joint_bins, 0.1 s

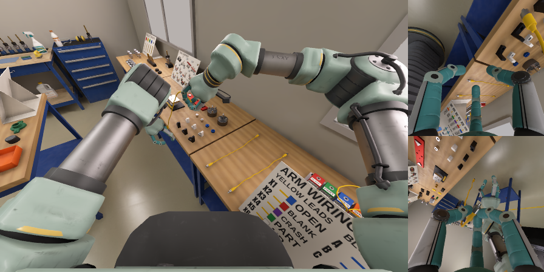R joints 104 22 -90 100 -115 69 104, 567 54 395, 40 49 -77, -77 64 0, 6, tips 0 -16 146, 6 7 143, -5 7 142. L joints 103 -16 137 79 65 79 -76, 601 193 155, 13 -39 -91, 99 13 8, 45, tips 0 31 146, 26 -15 147, -26 -15 147. Torso joints 498. Base. Head 0 46. Camera 109 1 684, 69 0 -72, 0 -100 0

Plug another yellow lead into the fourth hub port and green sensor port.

128 128 128 128 128 128 128 12 128 128 128 128 128 128 128 128 128 128 128 128 128 128 128 128 81 128 128 128 128 128 128 128 128 128 128 128 128 128 128 128
